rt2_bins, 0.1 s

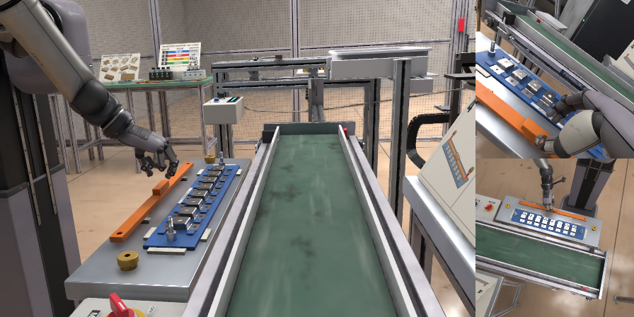R 361 -198 900, 0 29 -96, 100 -1 0, 28, tips 13 19 104, 20 59 105, 5 60 105, -8 34 55. Base. Camera 656 -964 1138, -16 95 -26, 99 15 -5

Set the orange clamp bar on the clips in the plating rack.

0 128 128 122 128 128 128 175 128 128 128 128 128 128 128 127 128 128 128 128 128 128 128
